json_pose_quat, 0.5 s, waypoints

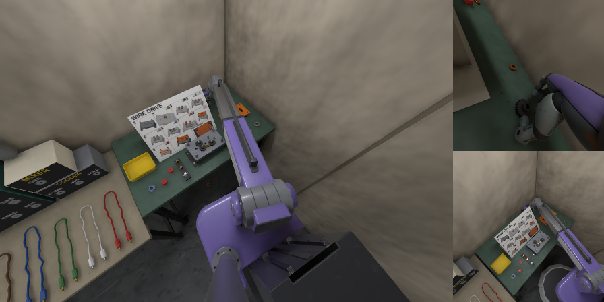R 872 -116 25, 0 0 -100, 77 64 0, 25, tips 16 17 106, 16 79 106, 6 36 87, -9 32 79, -18 32 70. Base. Camera 16 139 826, 45 -23 -86, -46 -89 0
{"arm": {"position": [0.872, -0.116, 0.025], "rotation": [0.000, 0.426, 0.905, 0.000], "gripper": 0.025, "thumb": [0.016, 0.017, 0.106], "index": [0.016, 0.079, 0.106], "middle": [0.006, 0.036, 0.087], "ring": [-0.009, 0.032, 0.079], "little": [-0.018, 0.032, 0.070]}, "base": [0.000, 0.000, 0.000]}

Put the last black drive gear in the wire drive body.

{"arm": {"position": [0.878, -0.118, 0.003], "gripper": 0.024, "thumb": [0.016, 0.016, 0.106], "index": [0.016, 0.080, 0.105], "middle": [0.006, 0.036, 0.086], "ring": [-0.008, 0.031, 0.078], "little": [-0.018, 0.033, 0.070]}}
